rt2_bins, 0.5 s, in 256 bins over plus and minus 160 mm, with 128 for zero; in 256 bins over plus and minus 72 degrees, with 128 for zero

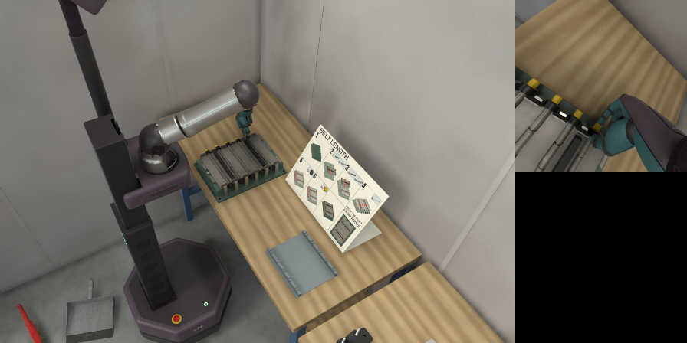R 506 171 69, 1 -53 -85, -1 85 -53, 11, tips 15 28 125, 15 64 125, 7 44 74, -10 40 66, -21 39 59. Base. Camera -173 -1131 1488, 32 57 -75, 87 -49 1

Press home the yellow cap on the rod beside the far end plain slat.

0 128 133 131 128 128 128 255 128 131 128 127 127 128 128 128 128 128 128 128 128 128 128 128 128 128
